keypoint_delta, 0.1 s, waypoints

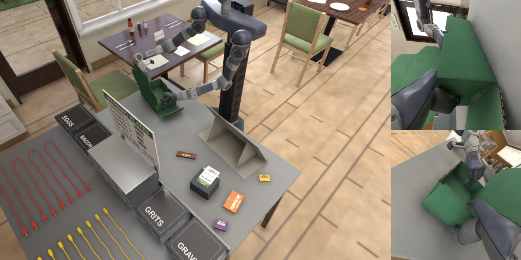R -351 1234 1505, -6 99 -16, 57 -10 -82, 3, tips 15 41 122, 20 59 125, 4 60 124, -12 61 121, -28 62 109. L -229 1211 1306, -65 65 -39, 68 27 -69, 0, tips 10 -40 123, 17 -50 125, 7 -45 63, -10 -43 55, -22 -42 51. Base. Camera 2035, 0 75 67, 100 0 0

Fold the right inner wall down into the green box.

R503504496497499504491501512t502523489i500483493m500490496r499498499l501497499 L500501501504501496498499502t509467483i507532480m500501501r500500500l501502502 B500500500
